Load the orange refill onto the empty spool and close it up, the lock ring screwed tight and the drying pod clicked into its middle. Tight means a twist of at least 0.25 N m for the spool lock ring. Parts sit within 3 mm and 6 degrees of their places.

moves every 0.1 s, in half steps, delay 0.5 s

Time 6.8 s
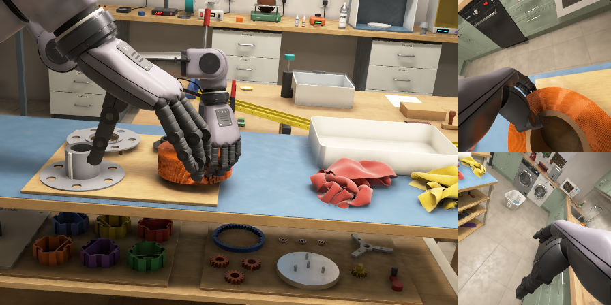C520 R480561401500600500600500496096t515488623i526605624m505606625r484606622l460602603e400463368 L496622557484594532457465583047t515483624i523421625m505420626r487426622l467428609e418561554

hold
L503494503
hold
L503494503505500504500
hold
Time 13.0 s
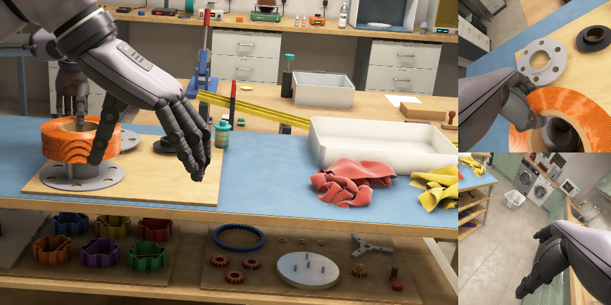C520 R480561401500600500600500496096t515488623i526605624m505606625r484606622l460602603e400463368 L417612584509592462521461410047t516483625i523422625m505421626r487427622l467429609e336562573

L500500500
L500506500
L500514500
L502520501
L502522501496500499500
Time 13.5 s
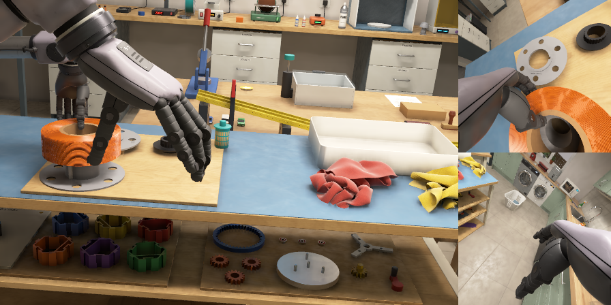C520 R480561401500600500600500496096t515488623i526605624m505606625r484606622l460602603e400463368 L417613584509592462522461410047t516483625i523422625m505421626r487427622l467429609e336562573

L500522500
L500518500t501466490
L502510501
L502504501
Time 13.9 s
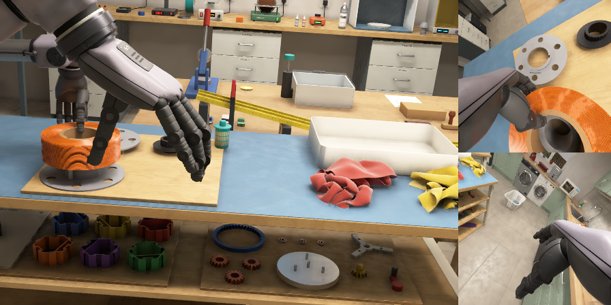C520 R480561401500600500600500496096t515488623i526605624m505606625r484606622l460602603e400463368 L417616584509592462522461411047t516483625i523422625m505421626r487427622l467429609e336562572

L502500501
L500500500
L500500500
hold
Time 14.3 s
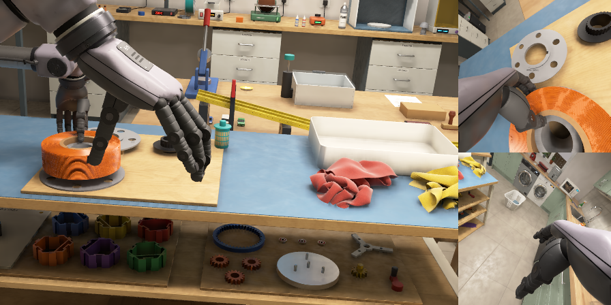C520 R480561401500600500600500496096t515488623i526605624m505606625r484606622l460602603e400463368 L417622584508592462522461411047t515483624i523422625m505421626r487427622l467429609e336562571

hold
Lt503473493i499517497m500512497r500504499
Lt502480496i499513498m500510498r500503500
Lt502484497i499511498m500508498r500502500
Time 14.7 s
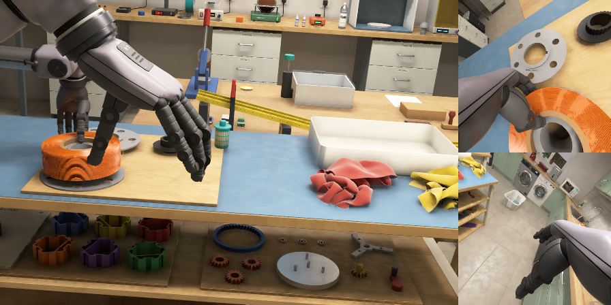C520 R480561401500600500600500496096t515488623i526605624m505606625r484606622l460602603e400463368 L417622584509592461522460411047t514484624i523422625m505421626r487427622l467429609e337562571

Lt502487498i500509499
Lt501488498i500508499m500507498
Lt501493499i499506499m500505499
L499508494503500503500t500499500i500504500r500501500
Lm500503500
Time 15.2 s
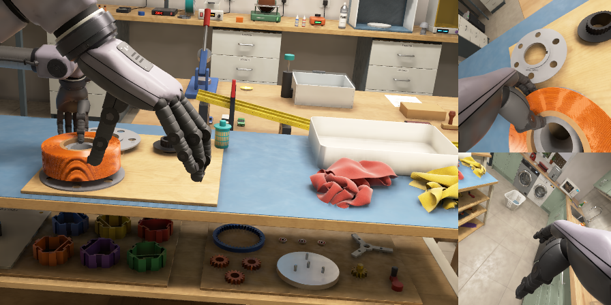C520 R480562401500600500600500496096t515488623i526605624m505606625r484606622l460602603e400463368 L417622584509592461522460411048t514484624i523422625m505421626r487427622l467429609e336562572

Lt501496500i500505500m500504500r500501500l500502500
Lt501497500
L499502494t501498500i500504499m500503500l500501500
L498490493t500502501i500500499m500499500r500496500l499495500
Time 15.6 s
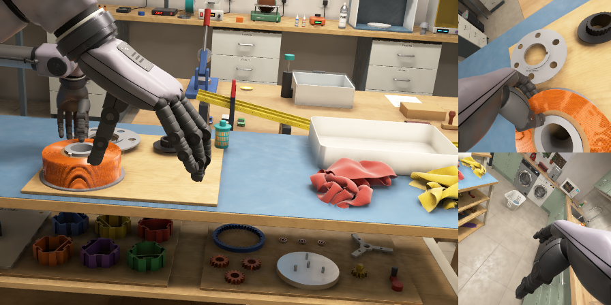C520 R480562401500600500600500496096t515488623i526605624m505606625r484606622l460602603e400463368 L417622585509592461521460411041t515479623i523424625m505423625r487428622l467429609e336562573

L500472503503500500500t500507501i500496500m500496500r499491500l498490500
L502454517504500501500t500509500i500495500m500496499r499490500l498489500
R500500500 L504456547510500503500t500506500m500496500
L505474576517502504500m500498500
L506496600522502505500
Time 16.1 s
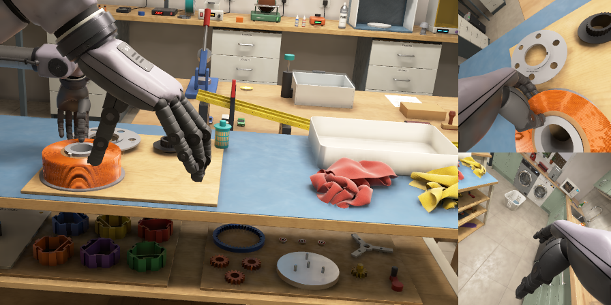C520 R480562401500600500600500496096t515488623i526605624m505606625r484606622l460602603e400463368 L417622585508592462522461411040t515479624i523424626m505424625r487429622l467430609e337562572

L506518613523500506500
L506532620526500506500
L503538621529500505500
L505542615526500506500
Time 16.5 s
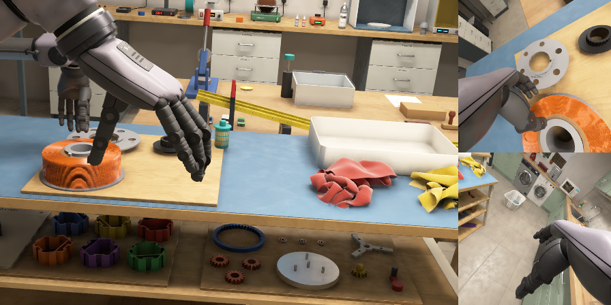C520 R480561401500600500600500496096t515488623i526605624m505606625r484606622l460602603e400463368 L418614589508594465522465409052t515487624i524419625m505419625r486419622l465419609e337561578

L507542603525502504500
L506536582520502504500
L501528552514500501500
L500518528
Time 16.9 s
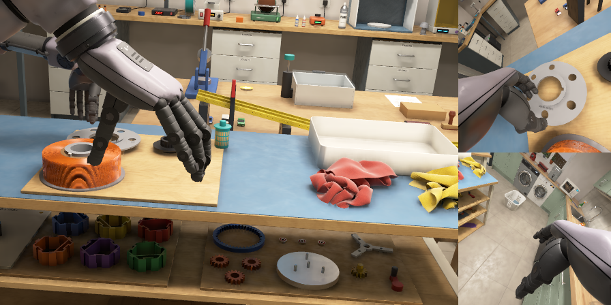C520 R480561401500600500600500496096t515488623i526605624m505606625r484606622l460602603e400463368 L419617613503598482522482404054t515488624i524419625m505419625r486418622l465419609e341554599

L500510510504500501500
hold
hold
hold
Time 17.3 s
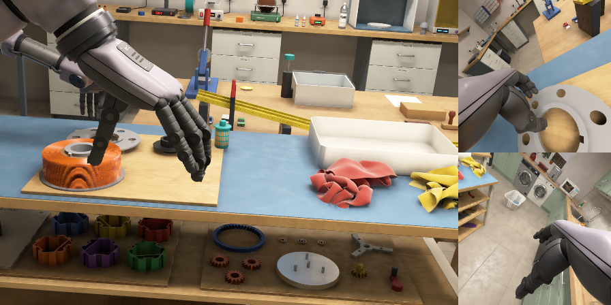C520 R480561401500600500600500496096t515488623i526605624m505606625r484606622l460602603e400463368 L420625636499600499522499402054t515488624i524419625m505419625r486418622l465419609e347553605

hold
L500500500
L499498502
hold
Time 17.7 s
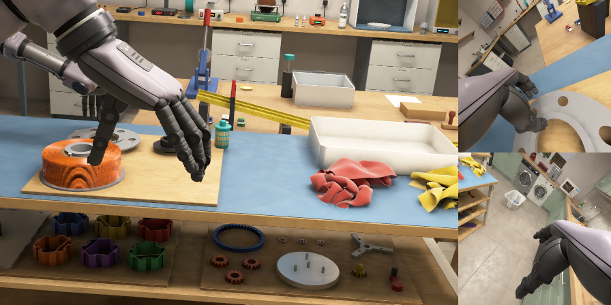C520 R480561401500600500600500496096t515488623i526605624m505606625r484606622l460602603e400463368 L420628640499600502522503402054t515488624i524419625m505419625r486418622l465419609e348554604

hold
hold
Lt500501500i500499500
Lt500506501i501493502m500496501r501506498l500501500
Lt500515501i501484501m500488501r502523489l503517498
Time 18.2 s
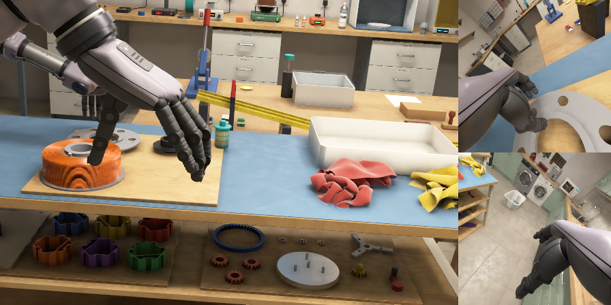C520 R480561401500600500600500496096t515488623i526605624m505606625r484606622l460602603e400463368 L420628640499600503522503402054t515488624i524419625m505419625r486418622l465419609e348554604

Lt500520499i502483500m500480500r503540465l508538484
Lt500518498i502485498m500480499r502533451l508541462
Li501491498l504525456
hold
Lr500499493l499499488
Ll500499495
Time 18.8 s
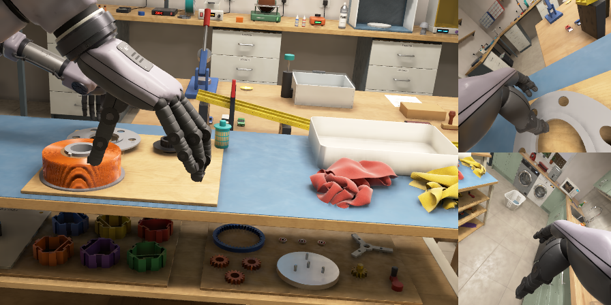C520 R480561401500600500600500496096t515488623i526605624m505606625r484606622l460602603e400463368 L420628640499600503522503402074t515498625i525406627m505411626r487435615l467430609e348553604

Lt500495501i500503501m500501500
L500506500t500491501i499507501m500504500r500500499
L502512501t500489501i499509501m500508500
L502520501t500489500i499510500m500510500
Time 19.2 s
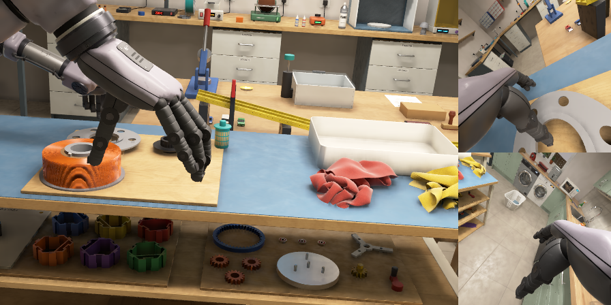C520 R480561401500600500600500496096t515488623i526605624m505606625r484606622l460602603e400463368 L420628640499600503522503402096t515512623i526395624m505394625r489461570l473463563e348553604

L502524501t500494500i499510500m500511500
L500522500t500495500i500504500m500505500
L500514500t500497500i500504500m500505500
L499506502t500495500i500500499m500501500
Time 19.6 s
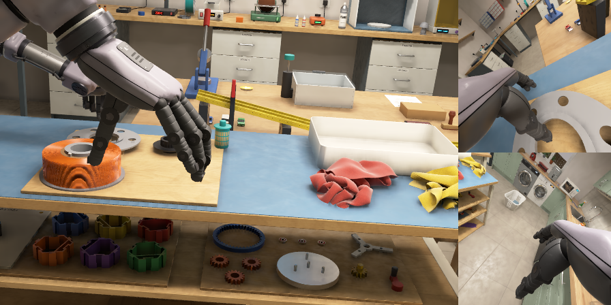C520 R480561401500600500600500496096t515488623i526605624m505606625r484606622l460602603e400463368 L420628640499600503522503402092t515505624i525400626m505397625r489460566l473463560e348554604

L500502500t500493500i500502500m500502500r500500498l500500498
Lt500500501m500502500r500501500l500499500
Lt500502500m500503500
Lt500500499m500501500r500500501l500500501
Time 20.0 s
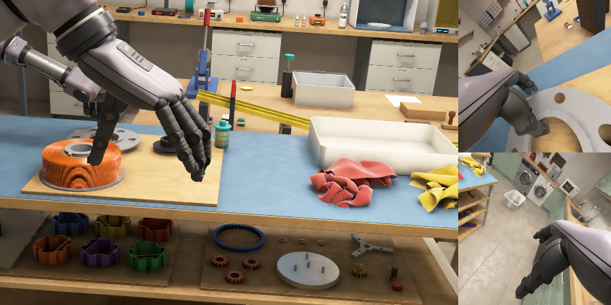C520 R480561401500600500600500496096t515488623i526605624m505606625r484606622l460602603e400463368 L420633640499600502522503402073t515496624i524410626m505408625r489460566l473463560e350556601

Lt500497500i500504500m500503500
Lt500495500m500505500
Lt500494500i500504500
Li500505500m500505500
Lt500496500m500505500
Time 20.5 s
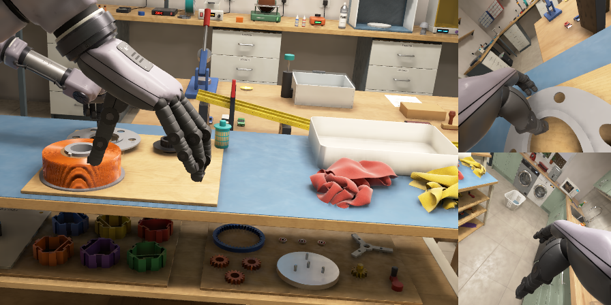C520 R480561401500600500600500496096t515488623i526605624m505606625r484606622l460602603e400463368 L420634640499600503522503402067t515494625i524412626m505411625r489461566l473462559e350557601

Lt500501500i500505500m500501500
L500496500t500495500i500502500m500502500
L500492500t501484499i500506500m500506499r500500497l500500498
L500482500t502475496i499509499m500511498
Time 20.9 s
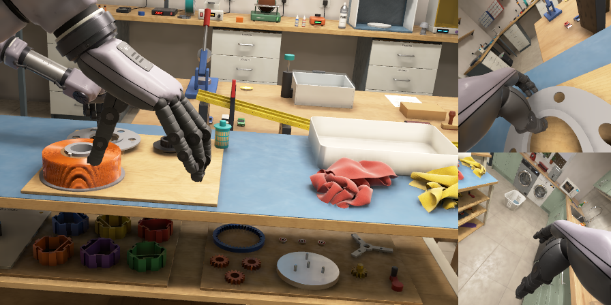C520 R480561401500600500600500496096t515488623i526605624m505606625r484606622l460602603e400463368 L420634640499600503522503402057t515488624i524416626m505416625r489460566l473462560e350557601

L500470500t502475495i499511498m500512497r500500497l500500497
L499466502t502475495i499514498m500514497r500500497
L500472500r500500497l500500498
L500484500r500500497l500500498
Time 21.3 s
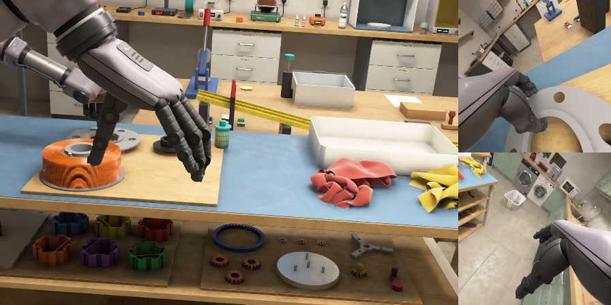C520 R480561401500600500600500496096t515488623i526605624m505606625r484606622l460602603e400463368 L420633640499600503522503402055t515488624i524419626m505417625r489460566l473462560e350556601

Lr500500497l500500498
hold
L502498501r500499497l500499498
hold
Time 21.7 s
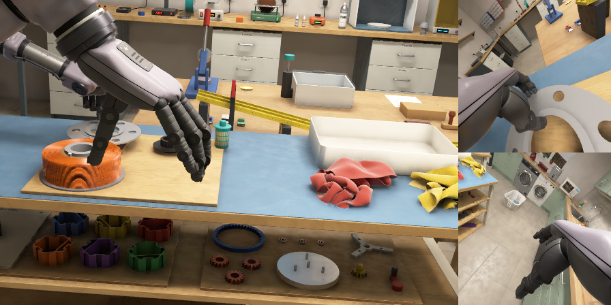C520 R480561401500600500600500496096t515488623i526605624m505606625r484606622l460602603e400463368 L420627640499600503522503402052t515485624i524419625m505418625r489460562l473462556e348554604

L504490495498504499500
L506480487498512499500r500499499l500499498
L515468469498528499500
L526460446500548500500
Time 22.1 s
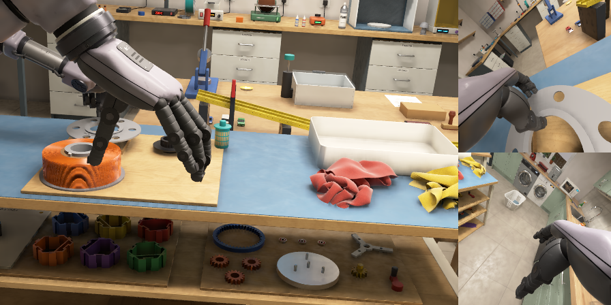C520 R480561401500600500600500496096t515488623i526605624m505606625r484606622l460602603e400463368 L420626640499600503522503402052t515486624i524419625m505418625r489460558l473462554e348553605

L535462418497566500500
L540470396497576500500
L542480385497582500500
L541488376497584500500
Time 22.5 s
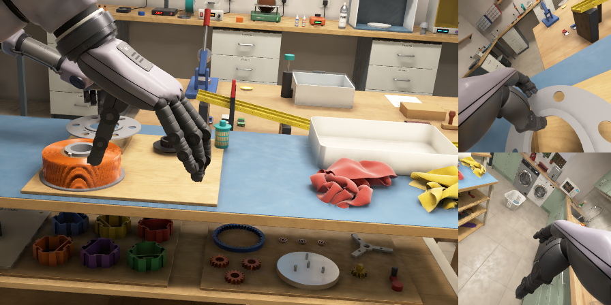C520 R480561401500600500600500496096t515488623i526605624m505606625r484606622l460602603e400463368 L421623638500600502516503401052t515486624i524419625m505418625r488458556l473461552e347551606

L539494369497586500500
L535498364497584500500
L530502365497582500500
L521508375497574500500
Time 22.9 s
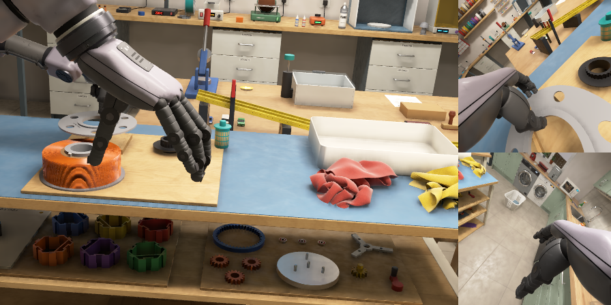C520 R480561401500600500600500496096t515488623i526605624m505606625r484606622l460602603e400463368 L428616620500600502467502406052t515486624i524419625m505418625r488458556l472461551e340553600

L512508402497556497500
L508508429497538497500
L503506461497522500500
hold
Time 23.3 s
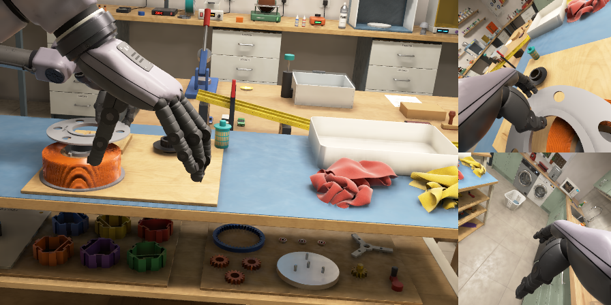C520 R480561401500600500600500496096t515488623i526605624m505606625r484606622l460602603e400463368 L436614591499600501417500444052t515486624i524419625m505418625r488458556l472461551e335560577

hold
hold
L498500499498500499500
L498500499501500496500
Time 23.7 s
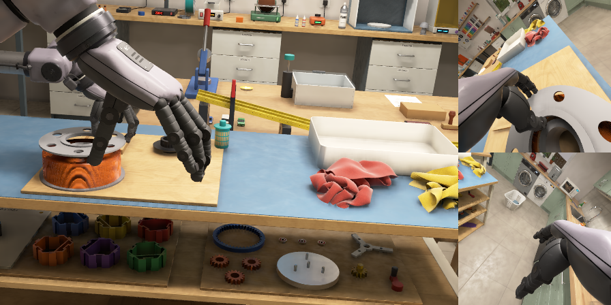C520 R480561401500600500600500496096t515488623i526605624m505606625r484606622l460602603e400463368 L439616573500600501403500477052t515486624i524419625m505418625r488458556l472461551e335563558

L497500497502500494500
L495500496502502491500
L496502499502502491500
L496504502502500494500
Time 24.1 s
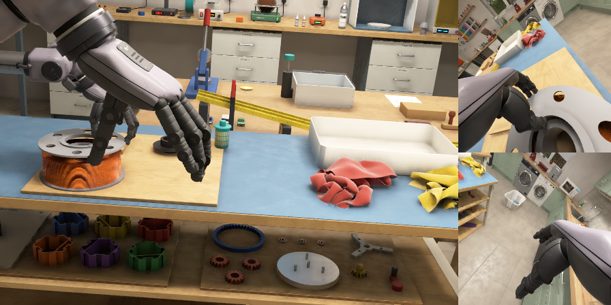C520 R480561401500600500600500496096t515488623i526605624m505606625r484606622l460602603e400463368 L439616572500600500402500479052t515486624i524419625m505418625r488458556l472461551e335563557

L500506500
L500506500
L500504500
L499502502
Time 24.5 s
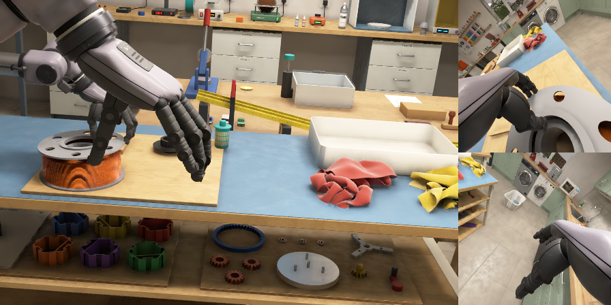C520 R480561401500600500600500496096t515488623i526605624m505606625r484606622l460602603e400463368 L438616572506600502402506480052t515486624i524419625m505418625r488458556l472461551e332561555

L500502500500500500500
hold
hold
L500504500t500487498i500506499m500506499
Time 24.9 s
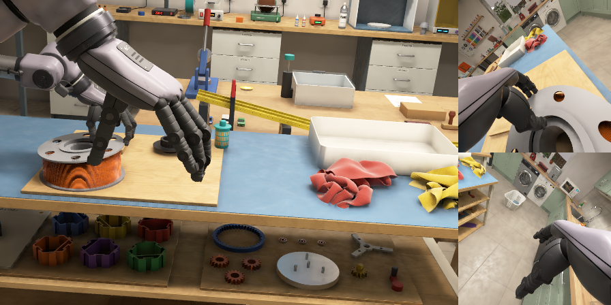C520 R480561401500600500600500496096t515488623i526605624m505606625r484606622l460602603e400463368 L438618572508600503402508480052t515486624i524419625m505418625r488458556l472461551e331561555

Lt501500500i500500501m500501500
Lt500501500i500499500m500499500
hold
Lt500501500i500499500m500499500
Lt500502500i500499500m500499500
Lt500506500i500495500m500495500
Lt500512500i501493500m500492500r500501505l500501504
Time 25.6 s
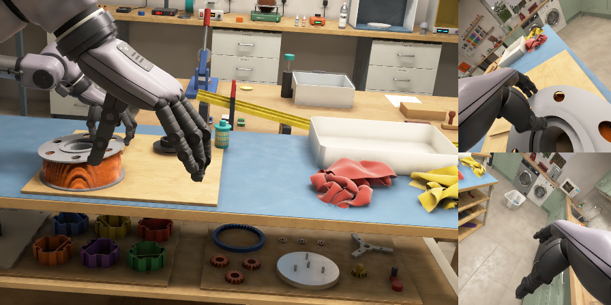C520 R480561401500600500600500496096t515488623i526605624m505606625r484606622l460602603e400463368 L438618572508600502402508480053t515486624i524419625m505418625r488458556l472461551e331561555

Lt500514500r500502506
Lt500513500m500497500r500501507l500501505
Lt500503500m500501500r500501505l500501505
Lt500497500r500500504
Lm500501500
